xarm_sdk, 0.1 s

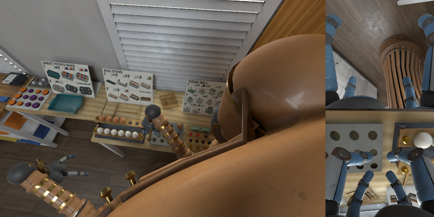R 397 -157 149, 9 4 -99, 99 7 10, 50, tips 0 -35 178, 35 0 178, 0 35 178, -35 0 179. L 435 418 131, 0 0 -100, 86 -50 0, 195, tips 0 110 179, 110 0 179, 0 -110 179, -110 0 179. Base. Camera 89 -36 991, 42 -28 -86, -56 -83 0
right.set_servo_cartesian([397.1, -157.3, 149.2, 174.5, -1.7, 94.1])
right.set_gripper_position(219)
right.move_thumb(0.0, -34.7, 178.5)
right.move_index(35.2, -0.5, 178.3)
right.move_middle(-0.3, 35.2, 178.3)
right.move_ring(-35.0, -0.1, 178.6)
left.set_servo_cartesian([434.5, 417.8, 131.2, 180.0, 0.3, 59.9])
left.set_gripper_position(850)
left.move_thumb(0.0, 109.8, 178.8)
left.move_index(109.8, 0.0, 178.8)
left.move_middle(0.0, -109.8, 178.8)
left.move_ring(-109.8, 0.0, 178.8)
base.move(0.0, 0.0, 0.0)

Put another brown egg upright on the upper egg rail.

right.set_servo_cartesian([349.7, -193.5, 133.8, 176.6, -0.7, 93.6])
right.set_gripper_position(220)
right.move_thumb(0.0, -34.0, 178.5)
right.move_index(34.5, -0.5, 178.2)
right.move_middle(-0.3, 34.8, 178.2)
right.move_ring(-34.3, -0.1, 178.6)
left.set_servo_cartesian([434.5, 417.8, 130.9, 180.0, 0.2, 59.8])
base.move(-0.1, 0.0, 0.0)
